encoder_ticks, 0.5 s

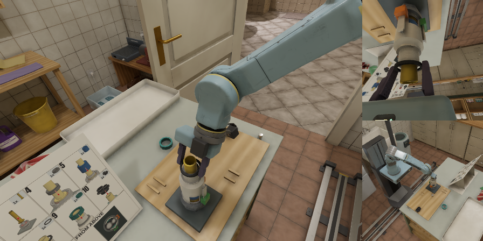R joints 29 38 47 104 -16 52 -92, 554 105 210, -1 42 -91, -100 0 1, 53. Torso joints 555. Camera 411 306 603, 50 -54 -68, -79 -61 -9
2381,2476,2578,3228,1863,2636,1003,53,555

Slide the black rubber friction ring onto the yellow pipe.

2379,2480,2575,3232,1863,2627,1005,43,555
